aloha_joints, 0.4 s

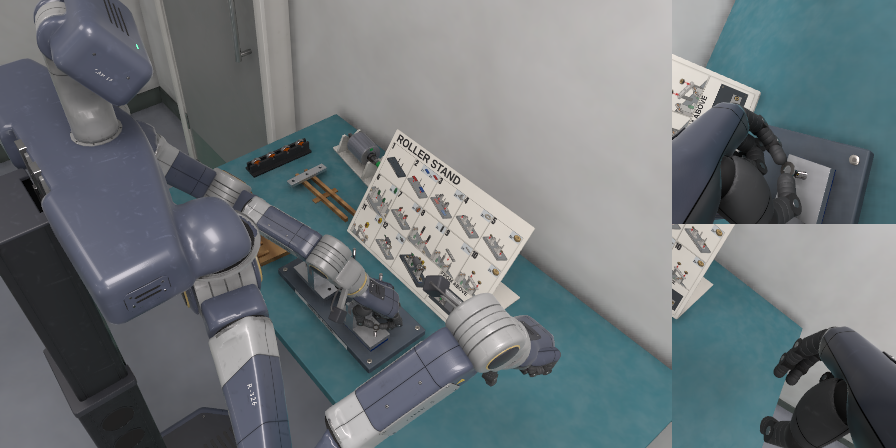R joints 102 75 -57 96 84 -87 -12, 364 -520 366, -1 0 -100, 100 0 -1, 41, tips 15 19 124, 23 74 126, 6 75 125, -10 40 66, -22 39 60. L joints -20 42 -63 69 13 -65 37, 403 -204 70, 0 10 -100, -74 67 6, 3, tips 17 -33 107, 19 -58 108, 7 -45 65, -10 -42 57, -22 -41 52. Torso joints 735. Base. Camera -109 -733 1130, 42 56 -71, 79 -61 0
[-0.354, 0.728, -1.093, 1.198, 0.233, -1.141, 0.649, 0.03, 0.017, -0.033, 0.107, 0.019, -0.058, 0.108, 0.007, -0.045, 0.065, -0.010, -0.042, 0.057, -0.022, -0.041, 0.052, 1.782, 1.309, -0.999, 1.678, 1.473, -1.523, -0.211, 0.42, 0.015, 0.019, 0.124, 0.023, 0.074, 0.126, 0.006, 0.075, 0.125, -0.010, 0.040, 0.066, -0.022, 0.039, 0.060, 0.735, 0.000, 0.000, 0.000]

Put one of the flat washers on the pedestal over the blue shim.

[-0.348, 0.719, -1.094, 1.197, 0.222, -1.127, 0.655, 0.01, 0.018, -0.037, 0.105, 0.019, -0.054, 0.106, 0.007, -0.045, 0.065, -0.010, -0.043, 0.057, -0.021, -0.041, 0.053, 1.781, 1.309, -0.999, 1.676, 1.474, -1.523, -0.213, 0.42, 0.015, 0.019, 0.125, 0.024, 0.075, 0.126, 0.006, 0.075, 0.125, -0.010, 0.040, 0.066, -0.021, 0.039, 0.060, 0.735, 0.000, 0.000, 0.000]
